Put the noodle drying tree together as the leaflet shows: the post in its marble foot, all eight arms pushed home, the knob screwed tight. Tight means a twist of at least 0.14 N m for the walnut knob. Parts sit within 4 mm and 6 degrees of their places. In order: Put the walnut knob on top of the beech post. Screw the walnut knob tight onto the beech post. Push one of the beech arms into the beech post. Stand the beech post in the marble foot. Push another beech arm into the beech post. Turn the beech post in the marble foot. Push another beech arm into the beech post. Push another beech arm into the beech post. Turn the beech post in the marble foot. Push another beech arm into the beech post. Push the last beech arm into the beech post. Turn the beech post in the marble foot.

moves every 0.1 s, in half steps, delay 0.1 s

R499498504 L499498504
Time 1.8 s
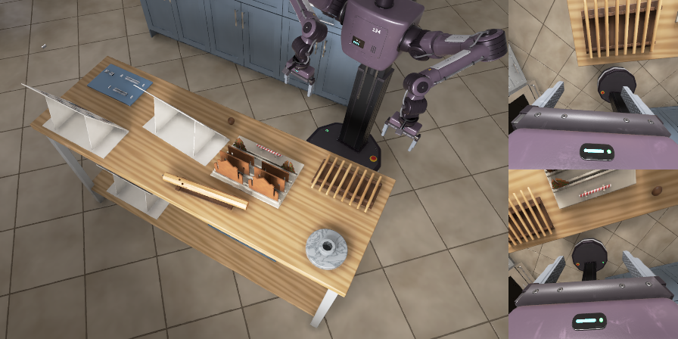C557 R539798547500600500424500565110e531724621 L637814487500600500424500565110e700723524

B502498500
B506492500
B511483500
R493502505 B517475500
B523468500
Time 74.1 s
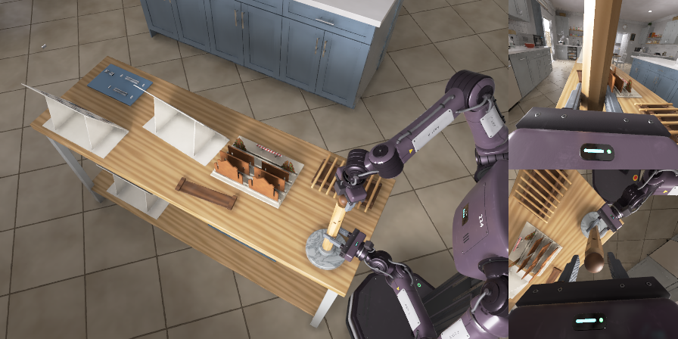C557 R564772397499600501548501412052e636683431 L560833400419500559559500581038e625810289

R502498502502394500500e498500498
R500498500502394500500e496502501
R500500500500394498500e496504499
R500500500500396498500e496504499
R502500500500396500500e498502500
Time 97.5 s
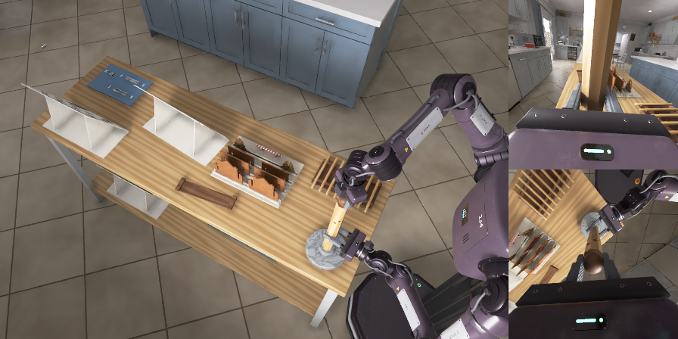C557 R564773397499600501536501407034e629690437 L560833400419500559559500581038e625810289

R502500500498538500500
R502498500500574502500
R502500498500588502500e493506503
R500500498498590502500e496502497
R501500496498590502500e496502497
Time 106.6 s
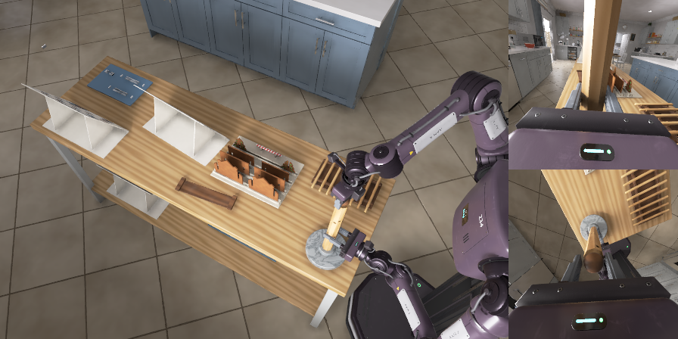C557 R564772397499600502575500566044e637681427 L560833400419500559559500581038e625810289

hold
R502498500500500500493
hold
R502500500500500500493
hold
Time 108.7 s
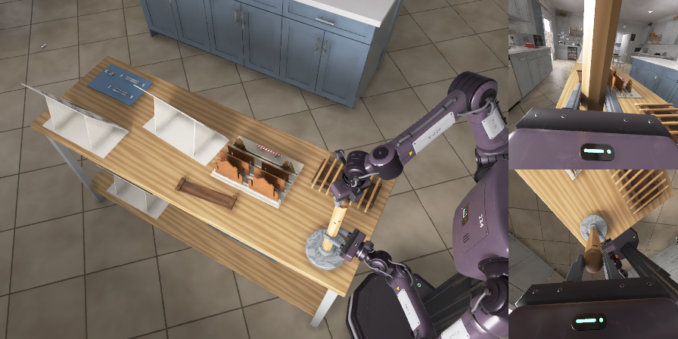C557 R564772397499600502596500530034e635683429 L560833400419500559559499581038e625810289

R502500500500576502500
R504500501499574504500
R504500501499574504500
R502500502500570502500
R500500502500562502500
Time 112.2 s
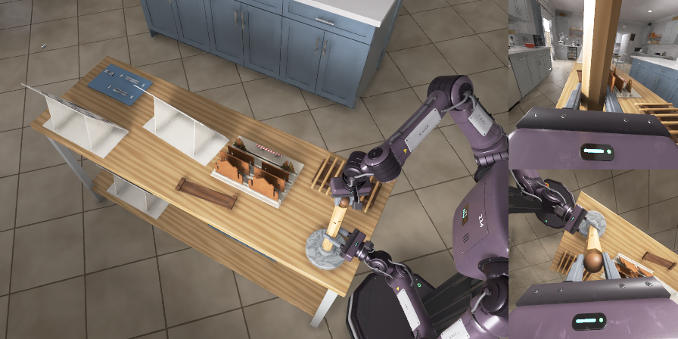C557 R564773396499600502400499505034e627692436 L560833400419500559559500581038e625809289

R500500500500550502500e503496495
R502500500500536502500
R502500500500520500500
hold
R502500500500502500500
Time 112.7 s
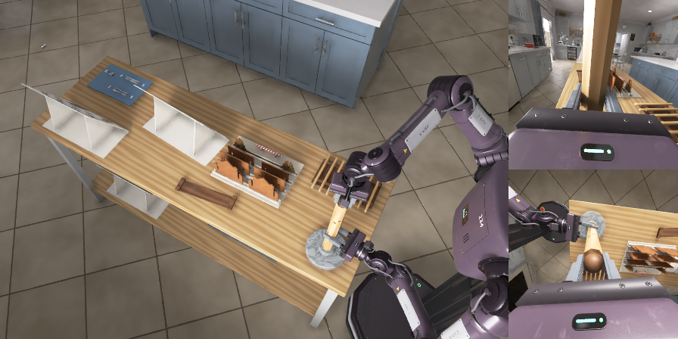C557 R564773396499600503405498532034e628691436 L560833400419500559559500581038e625809289

hold
hold
R502498500500520500500
R500498500500540502500e498500498
R500500500500546502500e503496495
R502500500500544502500
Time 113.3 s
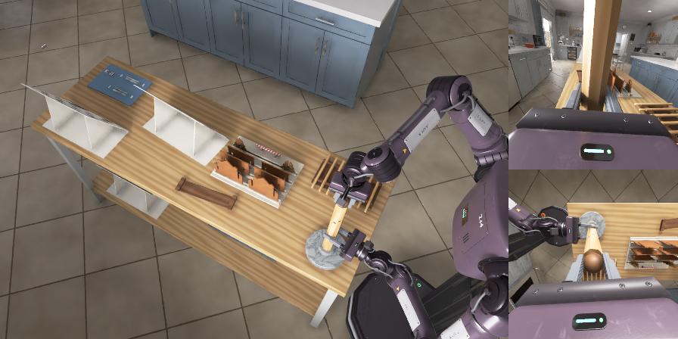C557 R564773396499600503413498550034e628691436 L560833400419500559559500581038e625809289

R502500500500542502500
R502500502500536500500e496502499
R502500502500522500500
hold
hold
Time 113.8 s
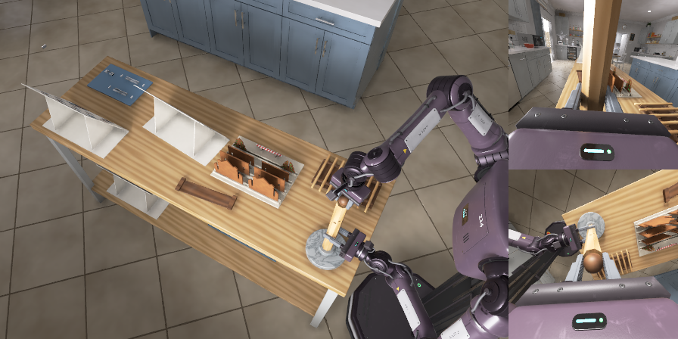C557 R564773396499600503431497573034e627692436 L560833400420500559559500580038e625809289

hold
hold
hold
hold
R502500500500502500500
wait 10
R500500500500502500490
R500500500500504500500
R502498502498516500500
R502498502498530502500e502500498
R500498502500540502500e505494493
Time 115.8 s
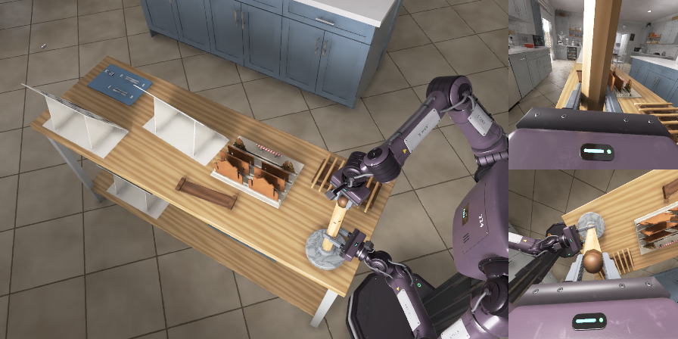C557 R564773396499600502438498578034e628692436 L560833400420500559559500580038e624809289

R502498502500546502500
R502498500500548502500e496504501
R502498502500548502500e501498494
R502498500500542502500
R502498500500534500500
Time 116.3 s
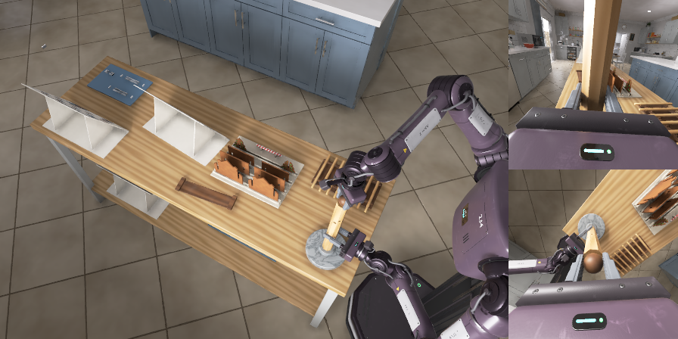C557 R563773396499600503474497597035e628691436 L560833400420500559559500580038e624810289

R502498500500520500500
hold
hold
hold
hold
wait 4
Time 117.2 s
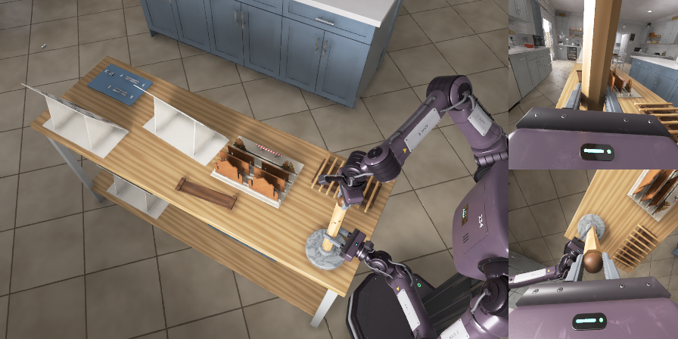C557 R564773396499600503486497599034e628692437 L560833400419500559559500581038e625810289

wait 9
R502504500 L500514498
R502508500 L500516498
R502516500 L502520498
R500520500 L502524498
R500522502
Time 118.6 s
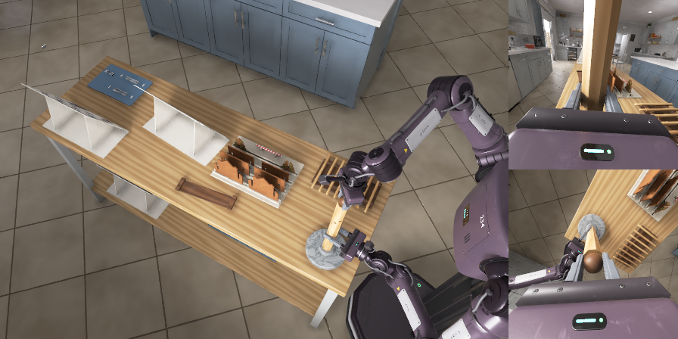C557 R564773396498600503487497599034e627692437 L560833400419499559559500581038e625810289

hold
hold
hold
hold
R500512502 L502520500
R500508502 L502516500
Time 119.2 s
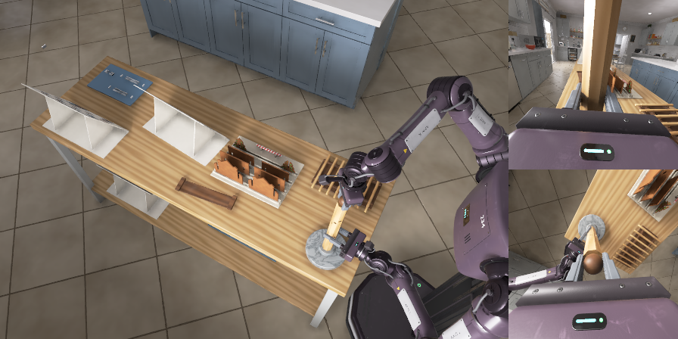C557 R564773396498600503487497599034e627693437 L560833400419499559559500581038e625810290

R500504500 L502512498
R502500500 L505508497
hold
R504498499
hold
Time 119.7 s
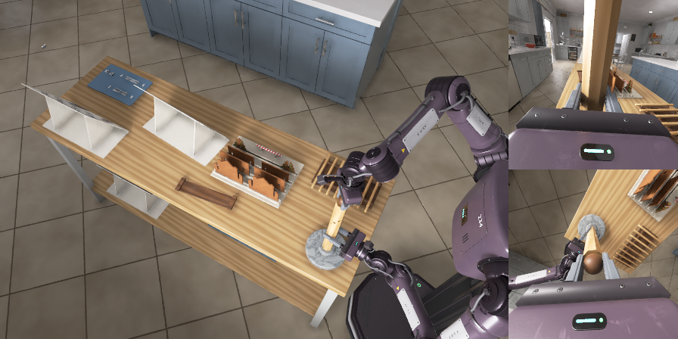C557 R563773396499600502487497599034e627693437 L560833400419499559559499581038e625810289

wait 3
R504498501
hold
hold
R504498499
hold
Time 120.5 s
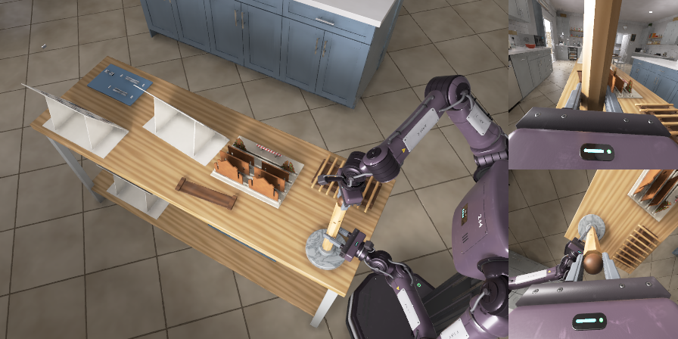C557 R563773396499600503487497599034e627692437 L560833400419499559559500581038e625810289

hold
R504498501500498500516
hold
hold
hold
hold
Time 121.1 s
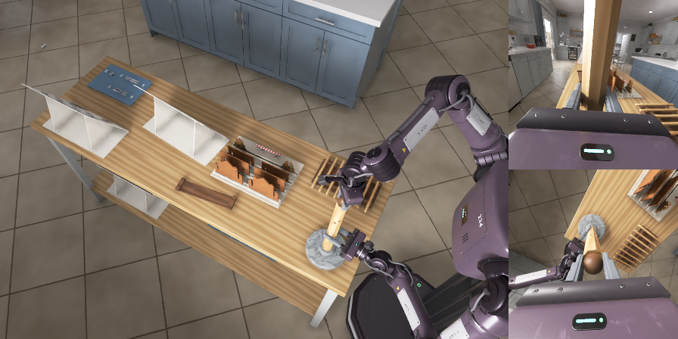C557 R563773396499600502487497599039e627692437 L560833400419499559559500581038e625810289

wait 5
R502500498
hold
R502500500
hold
hold
R500476500
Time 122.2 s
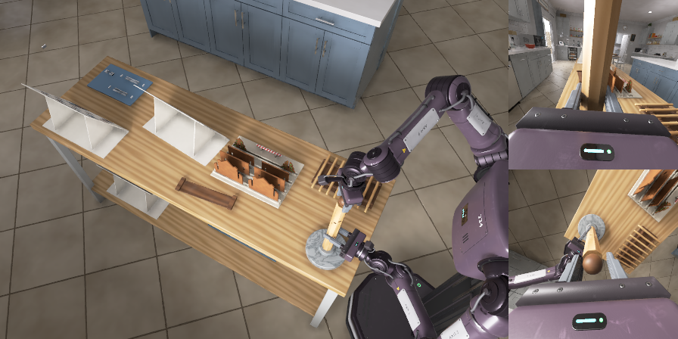C557 R563773396499600503486497599050e627692437 L560833399419499559559500581038e625810289

R502452502500500500503e516478483
R518438514497496504500e539462500
R537440530497488505495e560458528
R555462550495482507500
R567490564492478509488
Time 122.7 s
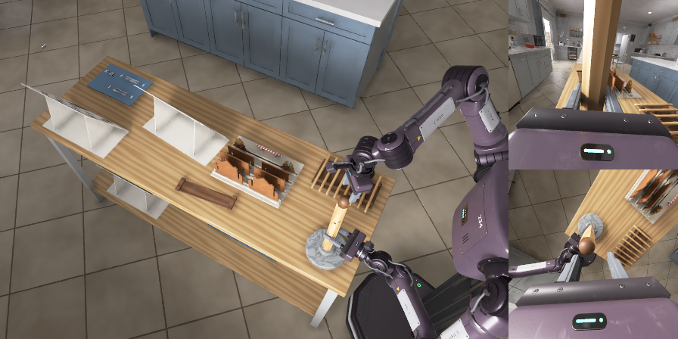C557 R570760402495600500478499598053e640684444 L560833399419499559559499581038e625810289

R572506569492476511500e575508607
R571512565492476511487
R562532555492478509500
R551552549495482507500e542554586
R543564549497484505500
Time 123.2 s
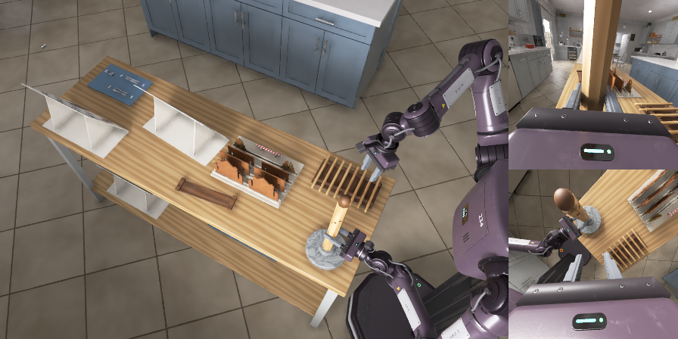C557 R588767420486599490458503591039e659692472 L560833400419499559559500581038e625810289

R543568549497486505496
R546570546495486505500e542568563
R548572544495486505500e543582562
R548576546497488505500
R548576544497488505497
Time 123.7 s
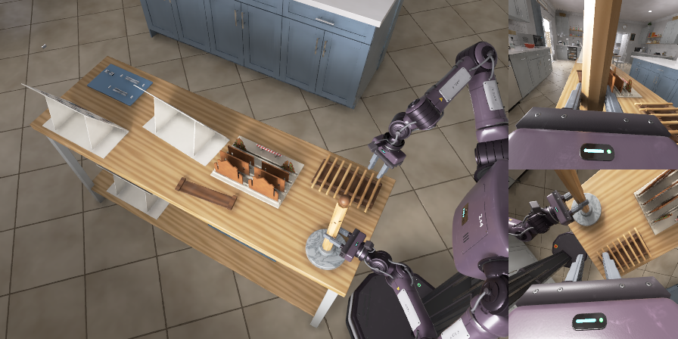C557 R600788434482597483446504584035e672713489 L560833400419500559559500581038e625810289

R547574540497486505500e560596536
R545570542497486505500 Le495498503
R540570543497488505500e570598518
R539572540497488505500
R534576535497486505500
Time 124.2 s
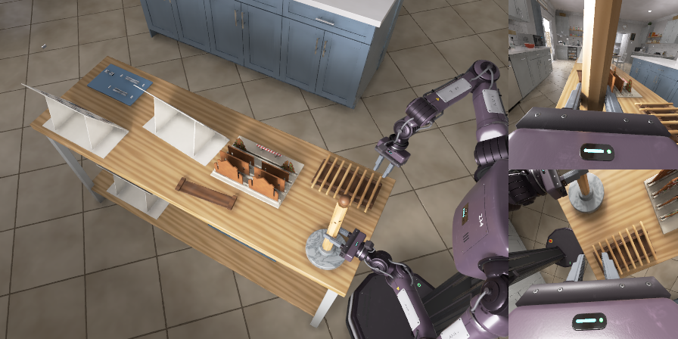C557 R612809446480595477435505576032e692740495 L560833400419500559559500581038e624810289

R525580529496484507497e555544491
R522588525496484507507
R520594524495484507500e530510492 Le500500502
R517594526495484507500
R517594526496484509500
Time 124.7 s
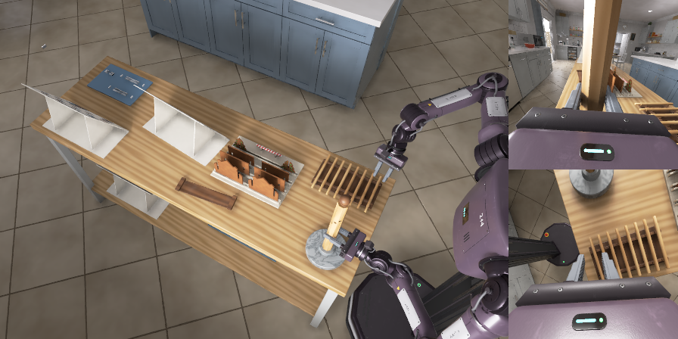C557 R618834454478592469424504565029e702746493 L560833400419500559559500581038e624809289

R518590522496484509500
R519588516495484507500
R517582516495486507500
R515572515496488507500
R512556513497490505503e473506505
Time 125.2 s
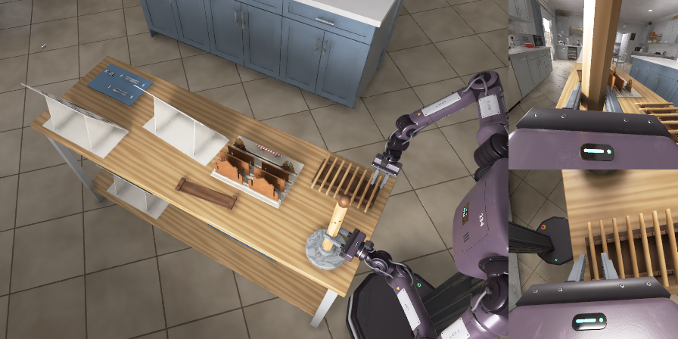C557 R623858460477589461415501553029e695746494 L560833400419500559559500581038e624809289

R509540508499494504500
R504520501500498502500
R500504498500500502497
hold
hold
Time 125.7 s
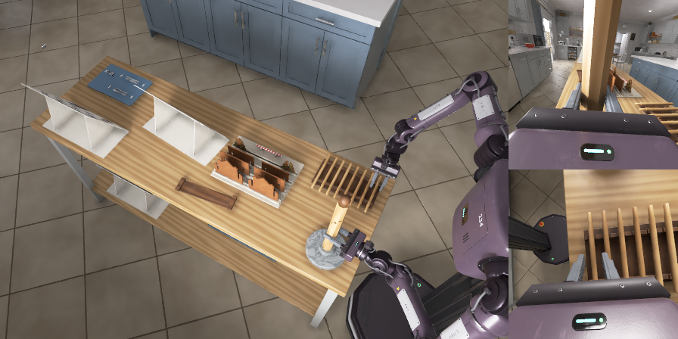C557 R624863461476588459414500551032e692747495 L560833400419500559559500581038e624810288

hold
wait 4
R499496496
hold
hold
hold
